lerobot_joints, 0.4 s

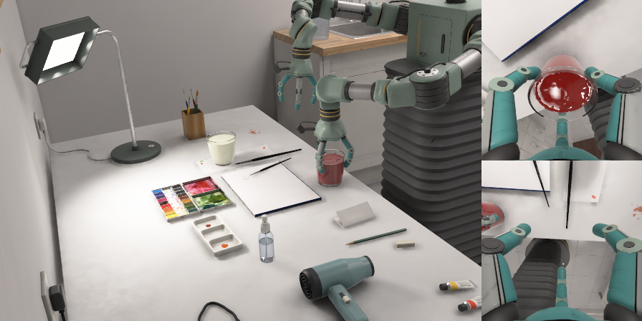R joints 106 31 -107 98 -112 91 -24, 539 -142 196, 12 1 -99, -45 -89 -6, 106, tips 0 -61 146, 53 31 147, -53 30 147. L joints 79 23 -89 81 -131 102 -63, 556 108 65, 0 0 -100, 0 -100 0, 78, tips 0 49 146, 41 -21 146, -40 -22 146. Torso joints 322. Camera 1290 1393 753, -30 -86 -41, -93 36 -8
{"right_j1.pos": 105.5, "right_j2.pos": 30.7, "right_j3.pos": -106.5, "right_j4.pos": 98.4, "right_j5.pos": -111.7, "right_j6.pos": 91.3, "right_j7.pos": -24.3, "right_grip.pos": 74, "right_thumb_x.pos": 0.0, "right_thumb_y.pos": -61.0, "right_thumb_z.pos": 146.4, "right_index_x.pos": 52.6, "right_index_y.pos": 30.5, "right_index_z.pos": 146.6, "right_middle_x.pos": -52.7, "right_middle_y.pos": 30.4, "right_middle_z.pos": 146.6, "left_j1.pos": 79.5, "left_j2.pos": 22.8, "left_j3.pos": -89.4, "left_j4.pos": 81.5, "left_j5.pos": -131.1, "left_j6.pos": 102.4, "left_j7.pos": -63.1, "left_grip.pos": 55, "left_thumb_x.pos": 0.0, "left_thumb_y.pos": 49.0, "left_thumb_z.pos": 146.3, "left_index_x.pos": 40.6, "left_index_y.pos": -21.3, "left_index_z.pos": 146.4, "left_middle_x.pos": -40.4, "left_middle_y.pos": -22.2, "left_middle_z.pos": 146.3, "t1.pos": 322.1}

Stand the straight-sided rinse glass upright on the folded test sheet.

{"right_j1.pos": 105.5, "right_j2.pos": 30.7, "right_j3.pos": -106.5, "right_j4.pos": 98.5, "right_j5.pos": -111.8, "right_j6.pos": 91.3, "right_j7.pos": -24.2, "right_grip.pos": 75, "right_thumb_x.pos": 0.0, "right_thumb_y.pos": -61.4, "right_thumb_z.pos": 146.4, "right_index_x.pos": 52.8, "right_index_y.pos": 30.8, "right_index_z.pos": 146.6, "right_middle_x.pos": -53.3, "right_middle_y.pos": 30.6, "right_middle_z.pos": 146.3, "left_j1.pos": 80.1, "left_j2.pos": 23.1, "left_j3.pos": -88.3, "left_j4.pos": 82.2, "left_j5.pos": -131.7, "left_j6.pos": 104.4, "left_j7.pos": -63.8, "left_grip.pos": 45, "left_thumb_x.pos": 0.0, "left_thumb_y.pos": 25.1, "left_thumb_z.pos": 141.3, "left_index_x.pos": 6.6, "left_index_y.pos": -3.5, "left_index_z.pos": 134.4, "left_middle_x.pos": -6.6, "left_middle_y.pos": -4.3, "left_middle_z.pos": 134.3, "t1.pos": 322.5}
